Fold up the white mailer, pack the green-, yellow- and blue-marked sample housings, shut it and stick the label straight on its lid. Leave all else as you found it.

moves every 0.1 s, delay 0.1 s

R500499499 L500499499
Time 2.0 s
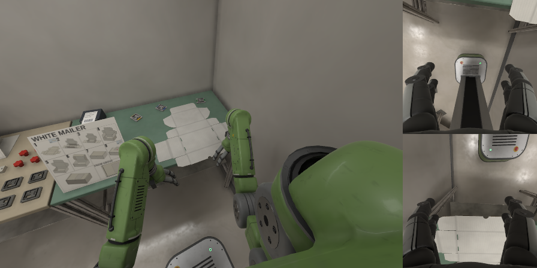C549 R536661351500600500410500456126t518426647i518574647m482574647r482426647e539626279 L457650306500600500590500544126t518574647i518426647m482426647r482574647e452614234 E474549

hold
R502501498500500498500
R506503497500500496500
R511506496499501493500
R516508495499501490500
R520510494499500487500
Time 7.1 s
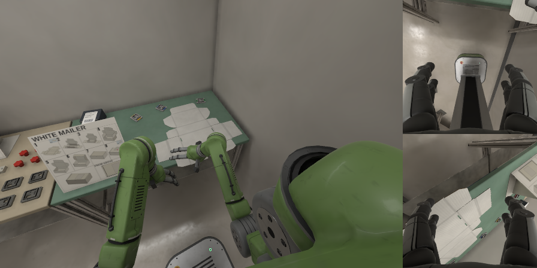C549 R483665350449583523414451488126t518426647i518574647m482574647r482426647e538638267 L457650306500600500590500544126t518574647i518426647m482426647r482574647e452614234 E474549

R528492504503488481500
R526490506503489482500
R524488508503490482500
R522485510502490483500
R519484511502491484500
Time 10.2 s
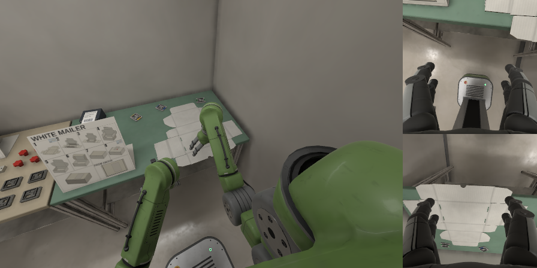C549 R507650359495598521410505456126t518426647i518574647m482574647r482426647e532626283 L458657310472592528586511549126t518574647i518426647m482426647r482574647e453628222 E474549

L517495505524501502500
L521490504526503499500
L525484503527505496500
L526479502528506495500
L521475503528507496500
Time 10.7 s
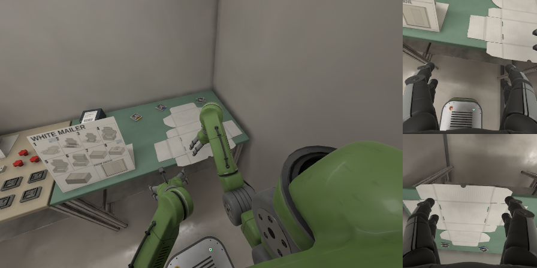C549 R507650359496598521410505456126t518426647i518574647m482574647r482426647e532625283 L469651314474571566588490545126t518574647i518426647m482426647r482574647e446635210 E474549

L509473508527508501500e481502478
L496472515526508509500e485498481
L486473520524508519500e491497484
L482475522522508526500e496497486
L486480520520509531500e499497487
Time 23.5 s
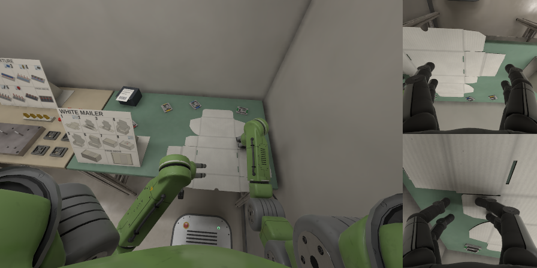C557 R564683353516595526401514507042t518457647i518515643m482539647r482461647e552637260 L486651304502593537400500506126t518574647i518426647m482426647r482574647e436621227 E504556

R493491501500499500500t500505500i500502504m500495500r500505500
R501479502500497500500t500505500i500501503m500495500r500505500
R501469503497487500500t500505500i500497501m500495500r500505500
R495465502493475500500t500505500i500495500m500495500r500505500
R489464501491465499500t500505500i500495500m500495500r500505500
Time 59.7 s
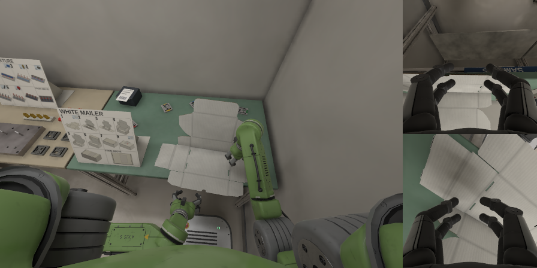C557 R539670325504600508405506470039t518472647i518527646m482527647r482473647e550621246 L486682281510582556402500518059t518537646i518463647m482462647r482538647e403623246 E504556

R461527520502535505500
R472526517501525503500
R483524511501515502500 L501500500
R492521505501507502500
R498518501
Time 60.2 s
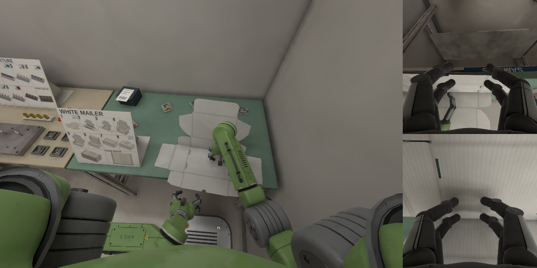C557 R524683333503600508401502517040t518472647i518528646m482528647r482472647e546623254 L486682281510582557402500518059t518537646i518463647m482462647r482538647e404623246 E504556

hold
R501510497
R501510498
hold
Ri500502502
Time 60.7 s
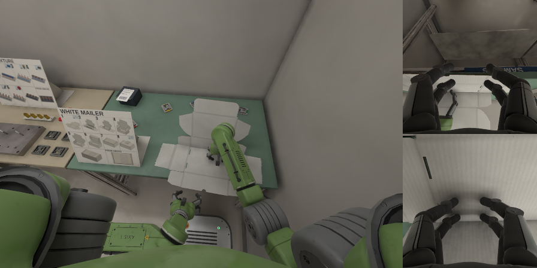C557 R523684334502600509402501517039t519472646i518527645m482528647r482472647e546623256 L486682281510582557402500518059t518537646i518463647m482462647r482538647e403623247 E504556

hold
Rt500501501i500503502 L501511500
L502529500502499499500
Ri500504502 L502539503504499499500
L502539507504500499500
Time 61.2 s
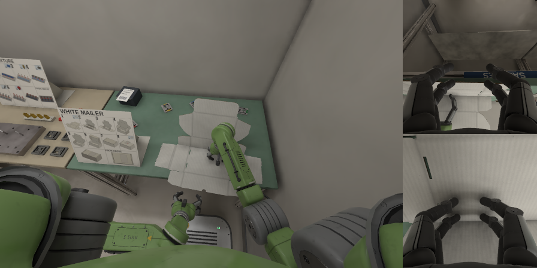C556 R523684334502600508402501517039t519472647i518527646m482528647r482472647e546623256 L487691282510580560401500517059t518537646i518463647m482462647r482538647e405626249 E504556

Ri500504502 L503526515
L505510525
L505489524
Ri500505503 L503470512
Rt499501501 L502460507
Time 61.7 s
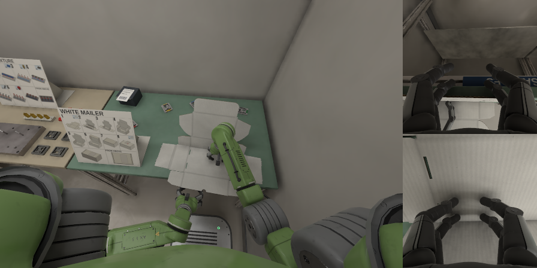C556 R523684334502600509402500517039t519472647i518527646m482528647r482472647e546623256 L488693290511579561401500517059t518537646i518463647m482462647r482538647e408628237 E504556

L504457513
Ri500506502 L506460523499500500500
Ri500506502 L507466532496499501500
Rt500501500i500507502 L509476539494499501500m500500499
L509487543492500502500r500500499
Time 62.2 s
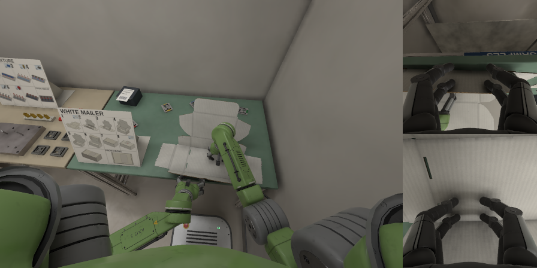C556 R523684334502600509402500518038t518472647i518526647m482528647r482472647e546623256 L491676302510582556401500517059t518537646i518463647m482463647r482538647e421629226 E504556

Ri500507502 L508500544488500502500
L507511541483499503500m500499500
Ri500507502 L505513530485500502500
L502507516492500501500m500499501r500500501
Lm500497502
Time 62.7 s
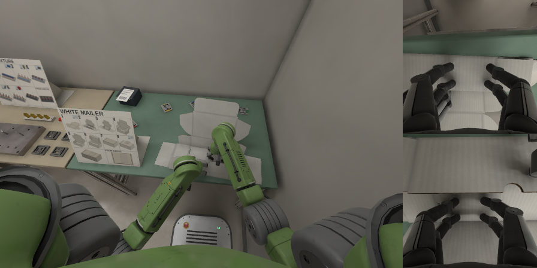C556 R523684335501600509402500518039t518473647i518528647m482528647r482472647e546623256 L493677317508592538402501518059t518537646i518462647m482464645r482538646e443635234 E504556

hold
Lm500497502
hold
Rt500499500 Lm500496502
hold
hold
Rt501499500 Lm500495502r500501500
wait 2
Lm500494501
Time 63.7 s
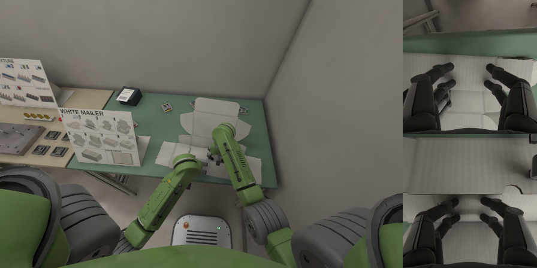C556 R523684335501600509402499518039t518473646i518528646m482528647r482472647e546623256 L493677318508592538402501518059t518537646i518462647m482464646r482538647e443635234 E504556

Ri500507502
Lm500493501
Rt500499501 Lm500493502
hold
Lm500493502
hold
Lm500492502
Rt501498501
hold
Ri500507503
Lm500491501
hold
hold
hold
Rt500498501 Lr500499500
Lm500491502
Ri500508502
hold
Lm500490501
hold
hold
hold
Lr500501500
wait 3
Ri500509502 Lm500490502
hold
Rt500498500
Lm500489502
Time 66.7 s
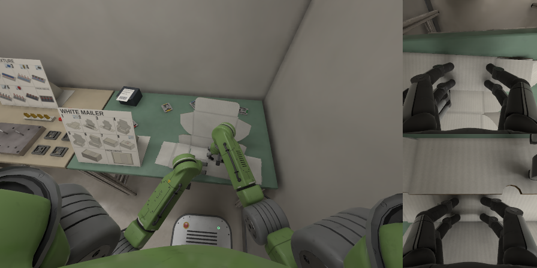C556 R523684335501600509402500518039t519472646i518527646m482528647r482472647e546623256 L493677318508592538402501518059t518537646i518462647m482463647r482538647e443635234 E504556

hold
Ri500509502 Lm500489501
hold
hold
Lm500489501
Rt500498501 L503505502
hold
hold
Lm500488501
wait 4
Ri500509502
Rt499497502 Lm500487501
hold
hold
Rt500497501
Ri500508502
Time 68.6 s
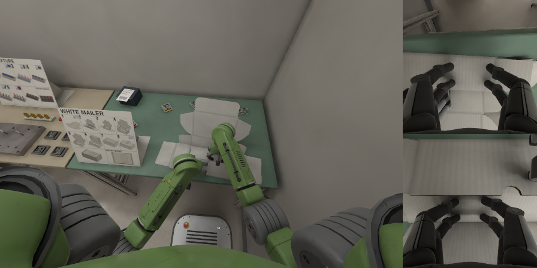C556 R523684334502600509402500517040t518472647i518529646m482528647r482472647e546623256 L493677318508592538402501517059t518537646i518462647m482463646r482538647e444635234 E504556

hold
Rt501497501i500508503
hold
Lm500487502
hold
Ri500508502
hold
hold
Rt501497500
Lm500487501
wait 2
Rt501498501 Lm500486501
L500501494504500500500
L496493481512502499500
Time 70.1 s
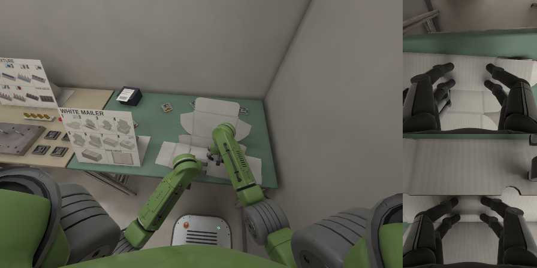C556 R523684335501600509401499517041t519472646i518528646m482528647r482472647e547623256 L493677318508592539402501517059t518537646i518462647m482462647r482538647e442635232 E504556

L494481473512502499500m500492500
Ri500507502 L495469473504502500500m500499499e474491488
L497465484495505504500m500503499e501498504
Ri500506502 L498466499489512508500m500508499
Rt500498501 L500470513486519511500m500510499
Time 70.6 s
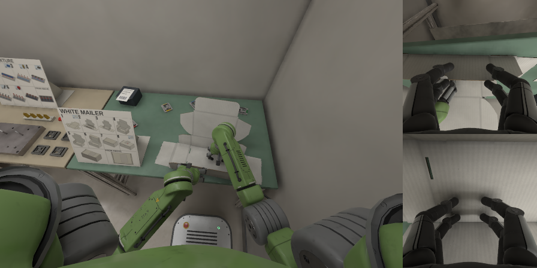C556 R523684334501600509401500517041t519472646i518529646m482528647r482472647e547623256 L491663307510589545403499525059t518537646i518462647m482452647r482538647e436631228 E504556

Ri500506503 L500476522486523513500m500509500
L500484520489518511500
L500493511494509506500
Lm500501500
Ri500505502 L499501500500500500500
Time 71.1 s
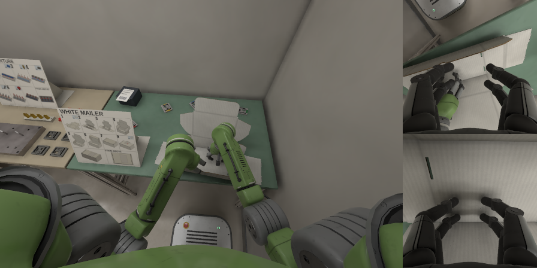C557 R523684334501600508401499517040t519472647i518529647m482528647r482472647e546623255 L490655314506596527414491551059t518537646i518462647m482462647r482538647e448628240 E504556

Rt499498501
hold
R502505497 L501500501
R502496497
R503484495 L501500501
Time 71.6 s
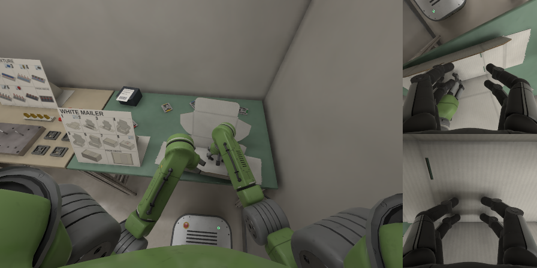C557 R523684333501600508402500518043t518471647i518530647m482528647r482472647e546623255 L490655313506596527414491551059t518537646i518462647m482462647r482538647e448628239 E504556

R505472493501500499500t500501499i500501500
R509464488i500496499
R513461483501501500500i500495498e505492486
R516460482e505496486
R517461483500501499500e504497489 Le499498498
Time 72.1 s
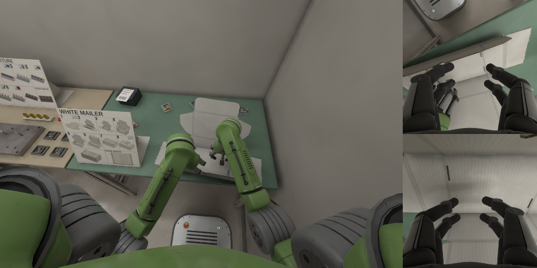C557 R528667328502599510402500518041t518472647i518529647m482528647r482472647e549619248 L490654313506596527414491551059t518537646i518462647m482462647r482538647e448628239 E504556

R513470488500501499500e502497494
R506486494
hold
hold
hold
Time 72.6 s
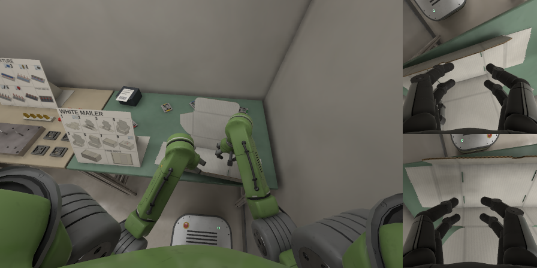C557 R532658324502599510402500519040t518472647i518528647m482528647r482472647e549618246 L490655313506596527414491551059t518537646i518462647m482462647r482538647e448628239 E504556

hold
R500499498
R501499497
R501499497
hold
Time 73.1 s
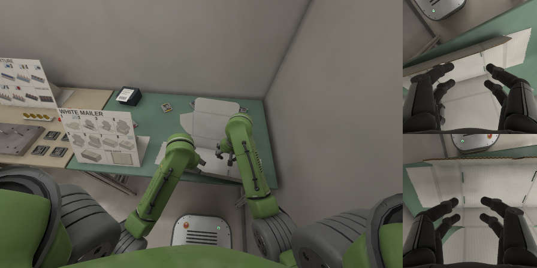C557 R532658323502599510402500519040t518472647i518528647m482528647r482472647e549618246 L490655313506596527414491551059t518537646i518462647m482462647r482538647e448628239 E504556

hold
hold
B496500500
B487501499
B474502498
B461502497
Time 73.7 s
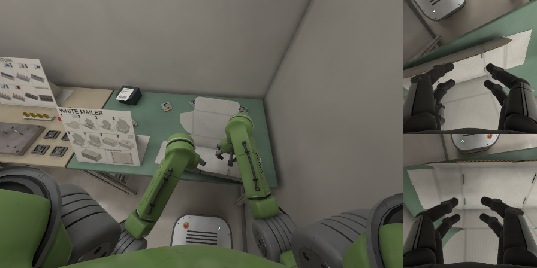C557 R532658322502600509402500519040t518472647i518528647m482528647r482472647e549618242 L489655312506596526414491551059t518537646i518462647m482462647r482538647e447628235 E504556

B449503496
B442504496
B438504496
B438504496
B440504495
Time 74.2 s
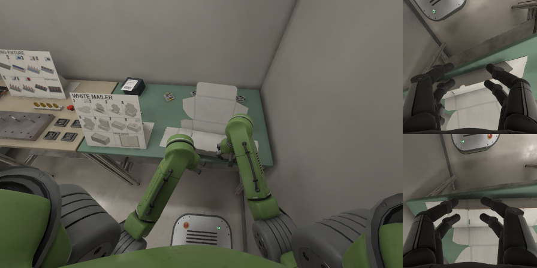C556 R532657323503599510402500519040t518472647i518528647m482528647r482472647e550618247 L490655314506596527414491551059t518537646i518462647m482462647r482538647e448628240 E504556

R500501502 B446504496
B454503497
B465502498
B478501498
B490500499
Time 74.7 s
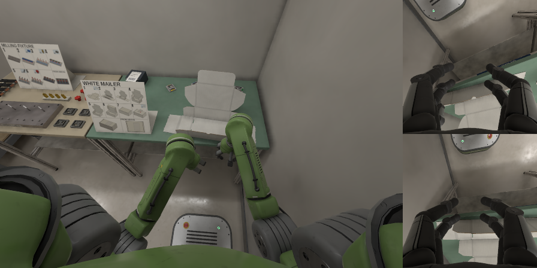C556 R532657324503599511402500519040t518472647i518528647m482528647r482472647e550618248 L490654314506596528414491550059t518537646i518462647m482462647r482538647e448628241 E504556

hold
hold
hold
hold
hold
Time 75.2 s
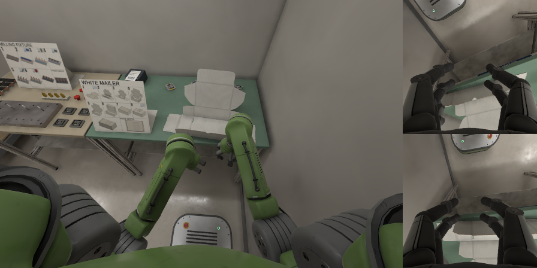C557 R532658323502599510402500519040t518472647i518528647m482528647r482472647e549618244 L490655313506596527414491551059t518537646i518462647m482462647r482538647e448628238 E504556

hold
hold
hold
R502500502i500501500m500501500r500499500 L501500505500503501500i500501500m500501500r500499500
R510499509500499500500t500494500i500506500m500507500r500493500 L504501523499515503500t500495500i500505500m500505500r500494500
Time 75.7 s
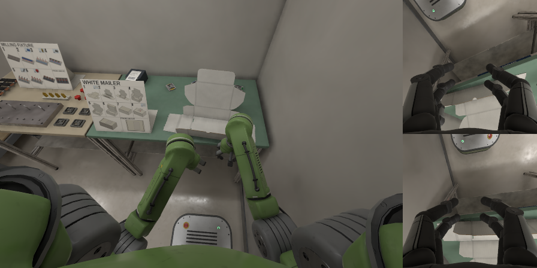C557 R532658323502599510402500519041t518472647i518528647m482528647r482472647e549618246 L490655314506596527415490552059t518537646i518463647m482462647r482538647e448628239 E504556

R519499516501498500500t500488500i500512500m500512500r500488500 L507502542497529506500r500490500
R525498520501497500500t500484500i500516500m500516500r500484500 L509503554496537508500t500495500i500505500m500505500r500495500
R526499522t500483500i500518500m500518500r500482500 L511502558497539508500t500495500i500505500m500505500r500495500
R525498522501498500500t500483500i500518500m500519500r500482500 L511501558498538508500t500495500i500505500m500505500r500497500
R524498521501497500500t500483500i500518500m500519500r500482500 L511500558498538508500t500494499i500510498m500510498r500489498
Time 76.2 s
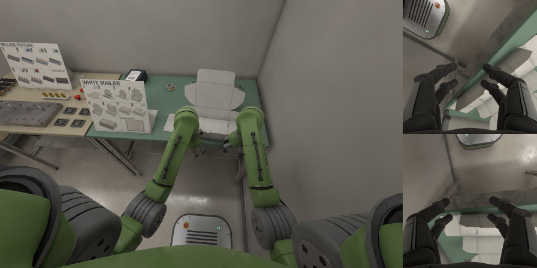C557 R544657333502599511401500516084t518449647i518550647m482550647r482450647e550619253 L494657340506598516461487591044t518529647i518470647m482470647r482529647e461627265 E504556

R524498519501497499500t501482500i500518500m500518500r500482500 L511499557498538508500t500498500i500502500m500502500r500499500
R525497519501498499500t501482500i500518500m500518500r500482500 L511501554498537507500r500501500
R525497520501498499500t500490500i500513499r500487499 L509510540499527505500m500498501
R525497520502498500500t500494499 L506521525500516503500i500499500
R524497520502498500500 L503528512501508502500
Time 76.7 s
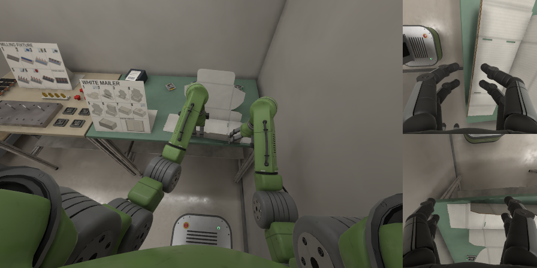C557 R557656344501599512401500511126t518427647i518574647m482574647r482427647e552618263 L498662363502600508514492599039t518527646i518472647m482472647r482527646e470622289 E504556

R524497520501498499500t500499500 L500529505
R524496521501497499500 L499531502
R521496519 L499529501
R513497512502499500500 L500518501
hold
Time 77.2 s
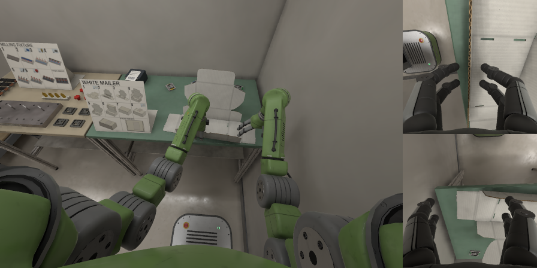C557 R568655354501599513400500507126t518426647i518574646m482574647r482426646e556616273 L498676365501600509517491598039t518527647i518472647m482472647r482528646e470626289 E504556

hold
R499499498500500499500
L499499498
hold
hold
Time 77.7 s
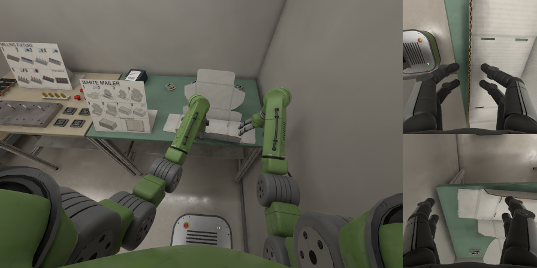C557 R568655355501599514400500507126t518426647i518574646m482574647r482426646e556616273 L498676365501600510517490598039t518527647i518472647m482472647r482528646e470627289 E504556

hold
hold
R499499498 L499499498
hold
hold
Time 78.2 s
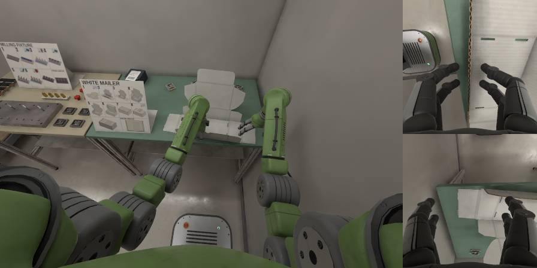C557 R568655354501599514400500507126t518426647i518574646m482574647r482426646e556616273 L498676365501600510517490598039t518527647i518472647m482472647r482528646e469627288 E504556

hold
Lt500497500i500503500m500503500r500498500
Lt500495500i500505500m500506500r500495500
Lt500495500
Lt500495500i500505500m500506500r500496500
Lt500495500i500505500m500506500r500496500
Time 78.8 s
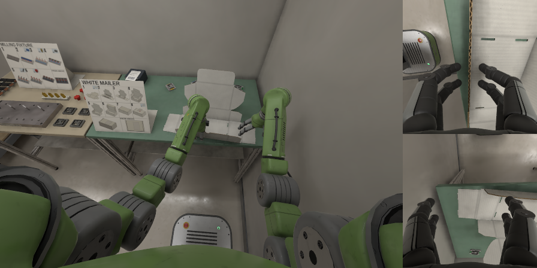C557 R568655354501599513400500507126t518426647i518574646m482574647r482426646e556616273 L498676365501600510517490598030t518522646i518477647m482477647r482523646e469627288 E504556

Lt500495500i500505500m500506500r500496500
Lt500495500i500505500m500506500r500496500
Lt500495500i500505500m500506500r500496500
Lt500495500i500505500m500506500r500496500
Lt500495500i500505500m500506500r500496500
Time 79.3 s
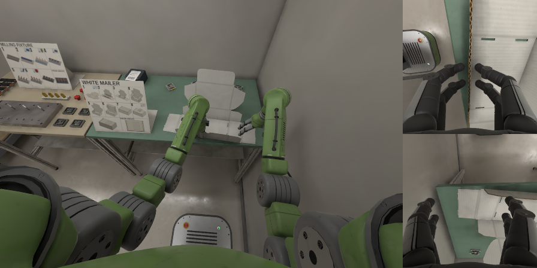C557 R568655354501599513400500507126t518426647i518574646m482574647r482426646e556616273 L498676365501600510517490598014t518514646i518484647m482486647r482518646e470627288 E504556

Lt500495500i500505500m500506499r500496500
Lt500495500i500505500m500506499r500496500
Lt500495500i500505500m500506500r500496500
Lt499500500i500505500m500501500r500496500
Lt500501500i500505500m500500499r500496500
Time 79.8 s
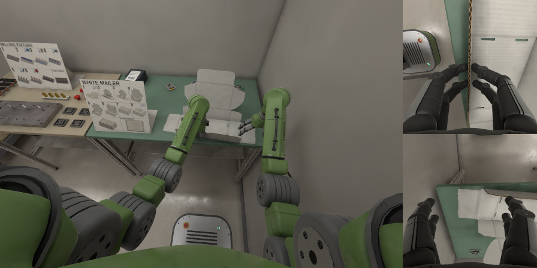C557 R568655354501599514400500507126t518426647i518574646m482574647r482426646e556616273 L498676365501600510517490598001t518508647i518491647m482492647r482512646e470627288 E504556

Li500502500r500495500
Li500500499r500495500
Lt500497499i500505498m500503499r500498499
Lt500492497i500511495m500510496r500492496
L499499497t500489495i500517492m500516493r500486493
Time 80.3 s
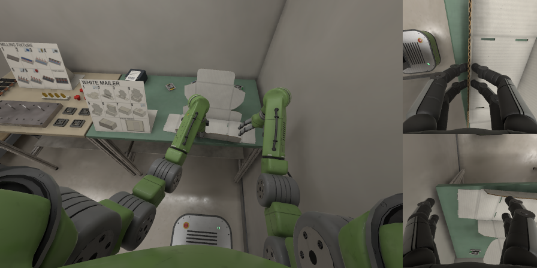C557 R568655354501599513400500507126t518426647i518574646m482574647r482426646e556616273 L498676365501600510517490598000t518509647i518493647m482492646r482509647e470627288 E504556

L499499488501498499500t500488494i500518491m500516492r500484492
L499500478501497499500i500517492m500515493e496511482
L498501472500497500500e495512479
L499499472499496500500e496509481
L499500472499496500500r500485493e496508481
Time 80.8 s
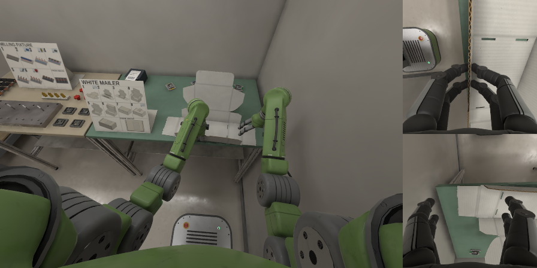C557 R568655354501599513400500507126t518426647i518574646m482574647r482426646e556616273 L498676357502599511513489599000t518508646i518494646m482494646r482508646e467631279 E504556

L499500473499496500500
L499500473499497500500
L499500474500497500500
L500500483500498500500
hold
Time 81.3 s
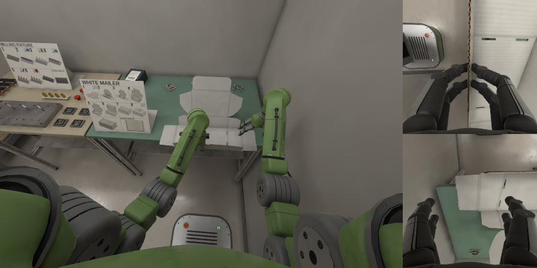C557 R568655354501599513400500507126t518426647i518574646m482574647r482426646e556616273 L498676343501599511507489599000t518508646i518494646m482494646r482508646e464634269 E504556

hold
L499500500
hold
hold
Lt500495498i500509496m500508497r500493497
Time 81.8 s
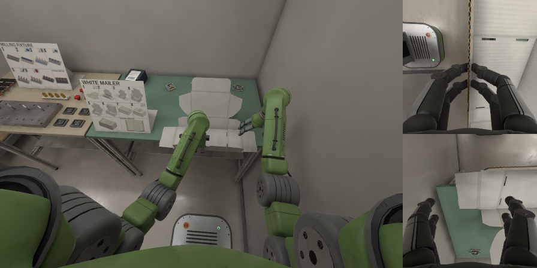C557 R568655354501599513400500507126t518426647i518574646m482574647r482426646e556616273 L498676343501599510507490599000t518508646i518494646m482494646r482508646e465634270 E504556

Lt500499500i500501500m500501500r500499500
Lt500501500i500499500m500499500r500501500
Lt500501500i500498500m500498500r500501500
Lt500502499i500498499m500498499r500502499
Lt500503500i500498500m500498500r500503500
Lt500509500i500490500m500491500r500509500
Lt500513500i500485500m500486500r500514500
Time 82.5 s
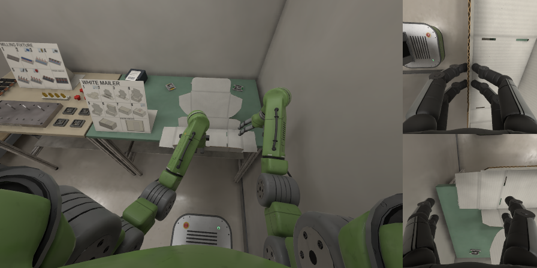C557 R568655355501599513400500507126t518426647i518574646m482574647r482426646e556616273 L498676343501599510507490599005t518512646i518490647m482490646r482512646e465634270 E504556

Lt500516500i500482500m500482500r500517500
Lt500517500i500481500m500481500r500519500
Lt500518500i500481500m500481500r500519500
Lt500515500i500483500m500483500r500516500
hold
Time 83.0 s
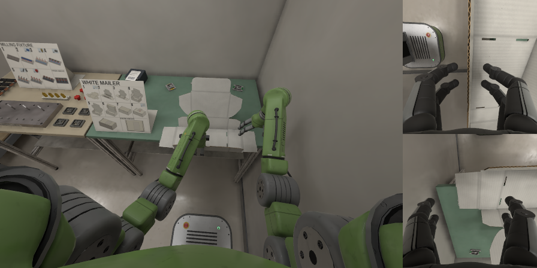C557 R568655355501599514400500507126t518426647i518574646m482574647r482426646e556616273 L498676343501599510507490599058t518538647i518464647m482465646r482537646e465634270 E504556

hold
hold
Lt500501500
L500490498
L499473497
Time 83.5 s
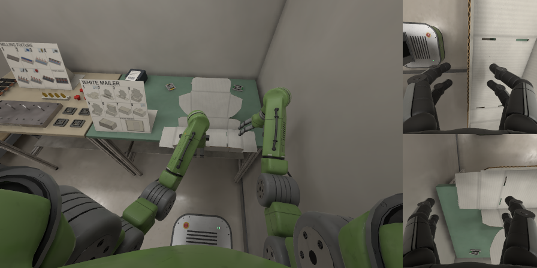C557 R568655354501599513400500507126t518426647i518574646m482574647r482426646e556616273 L498675343501599510507490599072t518544647i518456647m482456646r482544646e465634270 E504556

L499462500500494499500
L498463505499483498500
L499472514499469497500
L499484525499454496500
L501494532499445495500
